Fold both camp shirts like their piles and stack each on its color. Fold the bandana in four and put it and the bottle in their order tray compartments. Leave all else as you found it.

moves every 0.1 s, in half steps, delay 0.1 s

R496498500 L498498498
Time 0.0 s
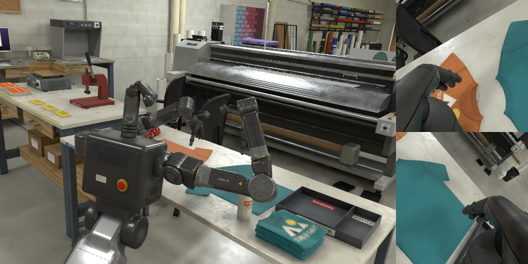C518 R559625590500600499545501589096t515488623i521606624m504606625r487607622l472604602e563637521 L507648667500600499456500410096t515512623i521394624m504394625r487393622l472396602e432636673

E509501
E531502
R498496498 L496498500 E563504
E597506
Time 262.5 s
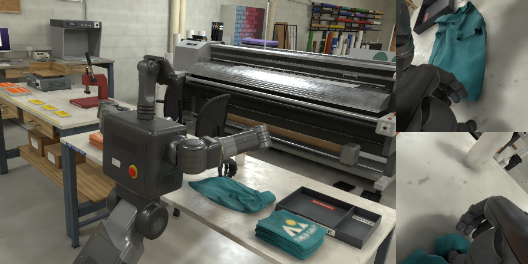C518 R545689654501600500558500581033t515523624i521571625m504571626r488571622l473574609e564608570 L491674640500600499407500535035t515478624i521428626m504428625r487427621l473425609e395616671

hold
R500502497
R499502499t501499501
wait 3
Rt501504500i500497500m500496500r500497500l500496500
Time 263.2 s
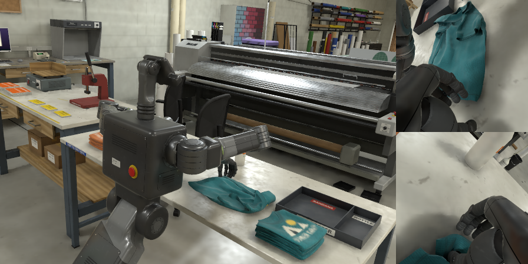C518 R545689654501600499558500581033t515523625i521571625m504571626r488571622l473574609e564608570 L491674640500600499407500535035t515478624i521428626m504428625r487427621l473425609e395616671

R499502496t500506500i500495500m500494500r500495500l500495500
Rt500506500m500494500r500495500l500495500
R499500493t500506500i500495500m500494500r500495500l500495500
R499500493t501506500i500495500m500494500r500495500l500495500
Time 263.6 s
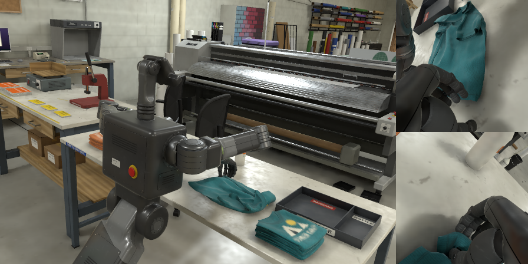C518 R544689654500600499558500581021t514529625i521566625m504564626r488565622l472568609e564608570 L491674640500600499407500535035t515478624i521428626m504428625r487427621l473425609e395616671

R499500493t501506500i500495500m500494500r500495500l500496500
R499502493t500506500i500495500m500494500r500495500l500496500
Rt500506500i500495500m500494500r500495500l500496500
R497500494t500506500i500495500m500494500r500495500l500496500
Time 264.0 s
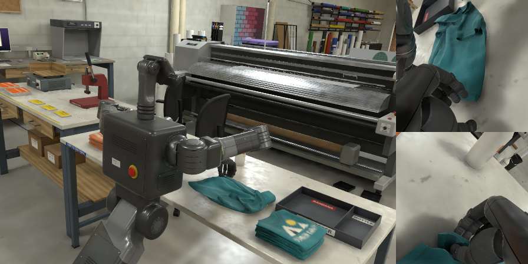C518 R544689653500600500558500581007t515536625i521559625m504557626r488559622l472562609e564608570 L491674640500600499407500535035t515478624i521428626m504428625r487427621l473425609e395616671

R499500496t500506500i500495500m500494500r500495500l500496500
Rt500507500i500494500m500494500r500495500l500496500
Rt500508499i500494500m500493499r500495500l500496500
Rt500507499i500493499r500495500l500495500
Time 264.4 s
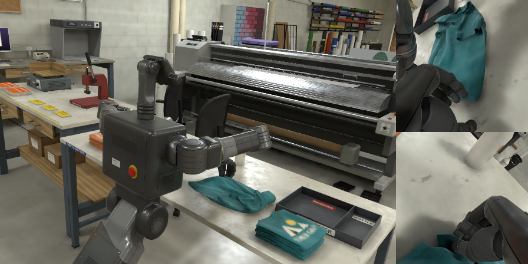C518 R543689653500600500558500581000t515540626i521555627m504551627r488553622l472557609e564608570 L491674640500600499407500535035t515478624i521428626m504428625r487427621l473425609e395616671

R502502496t500504498i500493498m500497498r500494500l500495500
Rt501510497m500495498l500493500
Rt501517495i499490497m501493497
Rt501518495l501497500
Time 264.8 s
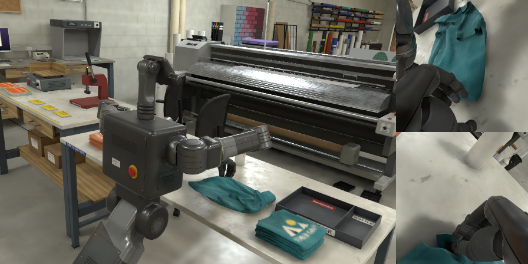C518 R544689653500600500558500581000t515539626i522553627m503550627r488547622l472549609e565608569 L491674640500600499407500535035t515478624i521428626m504428625r487427621l473425609e395616671

R500502497
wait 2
Ri499489496
R504496499t502524491i498485494m500491495
R508490500t503534486i498480492m501489494
R514478503500498500500t503535484i498479491m501489494
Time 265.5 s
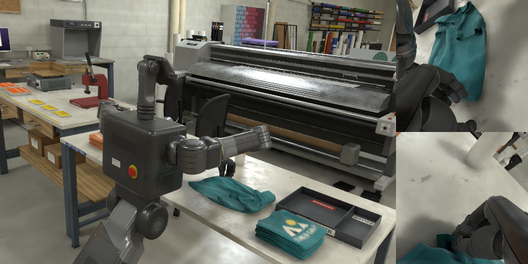C518 R544689653500600499558500581000t515541626i521554627m503550627r488547622l473549609e565608569 L491674640500600499407500535035t515478624i521428626m504428625r487427621l473425609e395616671

R517470509499496501500t504535484
R519462512499490501500
R522462512500486500500
R525464512501482499500
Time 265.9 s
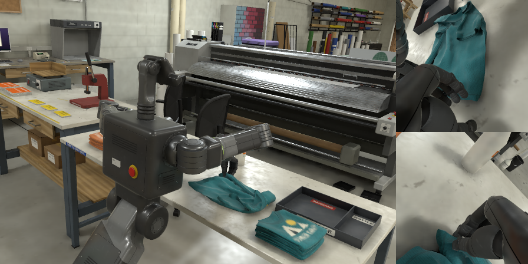C518 R547684655500600499555501584000t515541626i520554627m502548626r488547622l473549609e566604568 L491674640500600499407500535035t515478624i521428626m504428625r487427621l473425609e395616671

R526470514503480500500
R526476516506478497500e507488488
R526482516510478496500
R528486518511478495500
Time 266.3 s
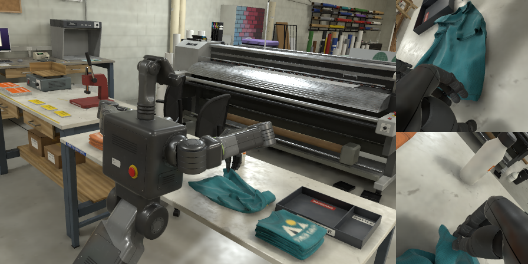C518 R552679659501600501543499590000t515542626i520554627m502548626r488547622l473549609e567602565 L491674640500600499406500535035t515478624i521428626m504428625r487427621l473425609e395616671

R526490516510478496500
R521492513509482497500
R517496509507488499500
R508498503504494499500
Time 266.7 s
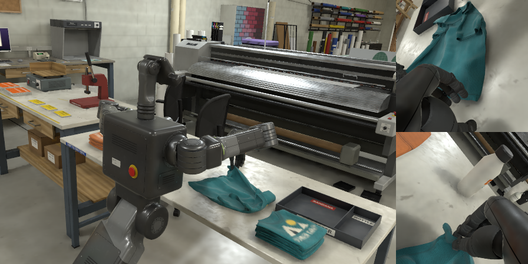C518 R557677662503600507531492595000t515542626i520554627m502548626r488547622l473549609e569603563 L491674640500600499407500535035t515478624i521428626m504428625r487427621l473425609e395616671

R504498502
hold
hold
hold
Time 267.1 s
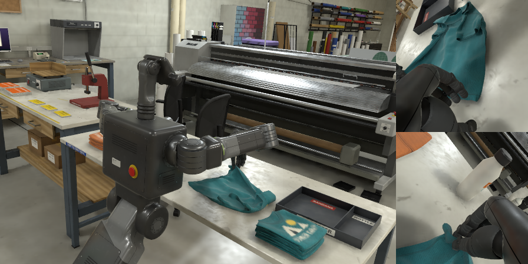C518 R557677663503600508529491595000t515542626i520554627m502548626r488547622l473549609e569604563 L491674640500600499406500535035t515478624i521428626m504428625r487427621l473425609e395616671

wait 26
L507498496
L516500493
L529504490
L534508487
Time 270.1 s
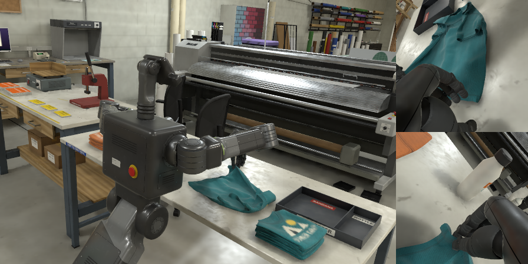C518 R557677663503600508529491595000t515542626i520554627m502548626r488547622l473549609e569604563 L493674639500600499407500536035t515478624i521428626m504428625r487427621l473425609e398617671

L539510486
L537514487
L536516486
L534520484
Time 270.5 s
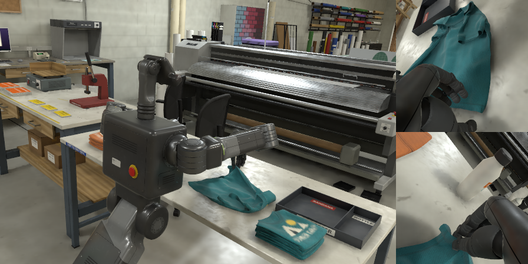C518 R558677663503600508529491595000t515542626i520554627m502548626r488547622l473549609e569604563 L500677637499600499407500535035t515478624i521428626m504428625r487427621l473425609e407619673

L533520486500500500500
L532522487
L530522488
L527526488
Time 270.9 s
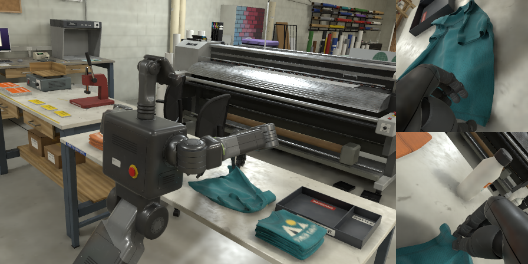C518 R557677663503600508529491595000t515542626i520554627m502548626r488547622l473549609e569604563 L507681635499600499407499536035t515478624i521428626m504428625r487427621l473425609e414622673

L522528491
L514530492
L507526496
L502520496
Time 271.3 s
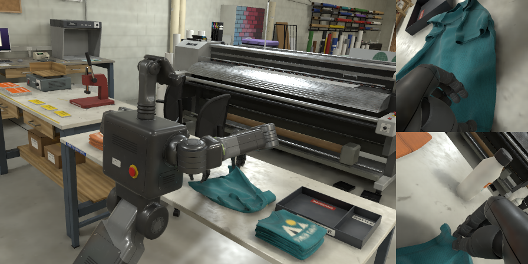C518 R557677663503600508529491595000t515542626i520554627m502548626r488547622l473549609e569604563 L511687634499600499407499536035t515478624i521428626m504428625r487427621l473425609e418626673

hold
L500504497
hold
hold
